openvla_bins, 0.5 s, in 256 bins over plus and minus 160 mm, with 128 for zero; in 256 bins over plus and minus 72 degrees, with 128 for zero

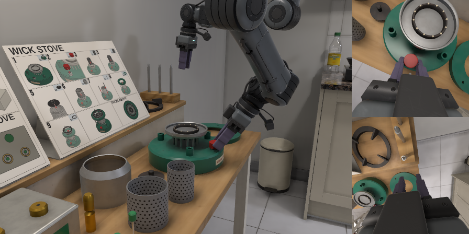R 35 -214 1265, -12 94 33, 44 -24 87, 32. L 130 78 920, -56 76 32, 17 -27 95, 35. Base. Camera 400, 0 -96 -27

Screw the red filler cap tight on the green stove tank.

128 128 128 128 128 128 86 123 131 122 128 219 154 84 128 128 128
